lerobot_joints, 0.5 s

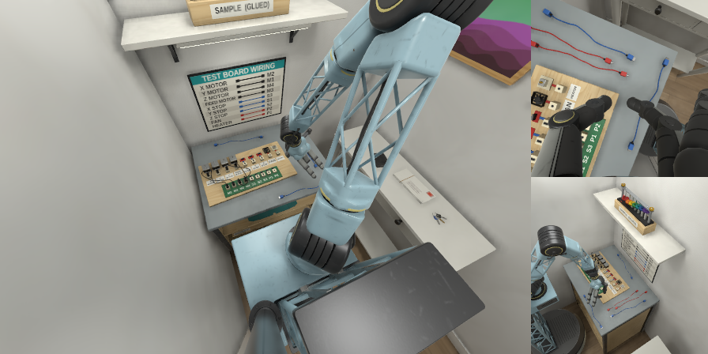R joints 47 26 36 140 96 -34 43, 483 -208 168, 10 -37 -92, -95 -32 2, 25, tips 0 -25 175, 30 125 157, 0 23 178, -30 125 157. Torso joints 613. Base. Camera 4 178 901, 50 -20 -84, -37 -93 0
{"j1.pos": 47.3, "j2.pos": 26.4, "j3.pos": 36.0, "j4.pos": 140.3, "j5.pos": 96.4, "j6.pos": -34.3, "j7.pos": 43.4, "grip.pos": 16, "thumb_x.pos": 0.0, "thumb_y.pos": -25.1, "thumb_z.pos": 175.3, "index_x.pos": 30.3, "index_y.pos": 124.8, "index_z.pos": 156.9, "middle_x.pos": 0.0, "middle_y.pos": 22.8, "middle_z.pos": 177.6, "ring_x.pos": -30.3, "ring_y.pos": 124.6, "ring_z.pos": 156.6, "t1.pos": 613.3, "forward.pos": 0.0, "left.pos": 0.0, "turn_left.pos": 0.0}

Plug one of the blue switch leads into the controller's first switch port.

{"j1.pos": 45.8, "j2.pos": 35.7, "j3.pos": 26.7, "j4.pos": 145.0, "j5.pos": 67.3, "j6.pos": -50.2, "j7.pos": 76.4, "grip.pos": 16, "thumb_x.pos": 0.0, "thumb_y.pos": -24.6, "thumb_z.pos": 175.3, "index_x.pos": 30.3, "index_y.pos": 124.2, "index_z.pos": 156.8, "middle_x.pos": 0.0, "middle_y.pos": 22.9, "middle_z.pos": 177.6, "ring_x.pos": -30.3, "ring_y.pos": 124.1, "ring_z.pos": 157.2, "t1.pos": 612.6, "forward.pos": 0.1, "left.pos": 0.0, "turn_left.pos": 0.0}
